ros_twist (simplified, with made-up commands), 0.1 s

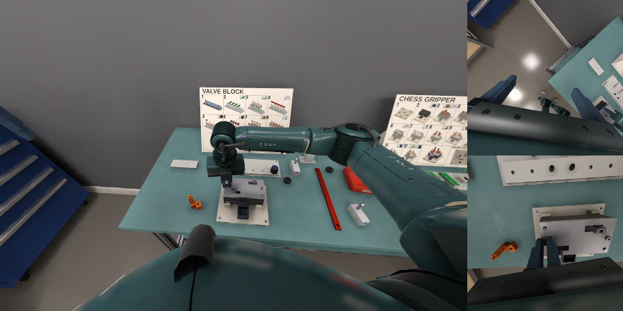R 424 -46 940, 0 0 -100, -8 -100 0, 8. L 403 400 1210, 24 8 -97, 34 -94 0, 110. Base. Head -10 45. Camera 109 -15 1394, 70 -12 -71, -17 -98 0

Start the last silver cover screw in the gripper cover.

right_twist: {linear: {x: -0.001, y: -0.004, z: 0.000}, angular: {x: 0.07, y: -0.03, z: -2.25}}
right_gripper: {position: 0.000}
left_twist: {linear: {x: 0.000, y: 0.000, z: 0.000}, angular: {x: 0.00, y: 0.00, z: 0.00}}
left_gripper: {position: 0.110}
cmd_vel: {linear: {x: 0.000, y: 0.000}, angular: {z: 0.00}}
head: {pan: 0.00, tilt: 0.00}
